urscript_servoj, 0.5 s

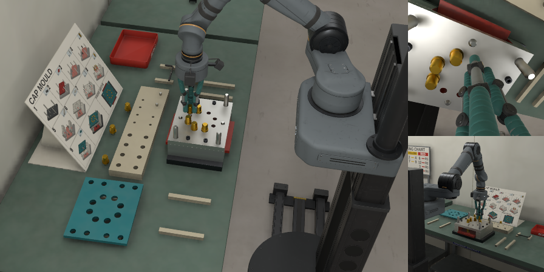R joints 75 -80 47 102 -9 35 -69, 485 -116 125, 0 0 -100, 91 -41 0, 17. Torso joints 876. Base. Camera 275 1214 1304, 9 -71 -70, -99 -16 4
servoj([1.3071, -1.4001, 0.8232, 1.7809, -0.1585, 0.6176, -1.2085])
rq_move(220)
set_torso([0.876])
set_base([0.000, 0.000, 0.0000])

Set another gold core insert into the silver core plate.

servoj([1.3085, -1.4029, 0.8678, 1.7760, -0.1467, 0.5707, -1.1936])
rq_move(255)
set_base([0.000, 0.000, -0.0002])
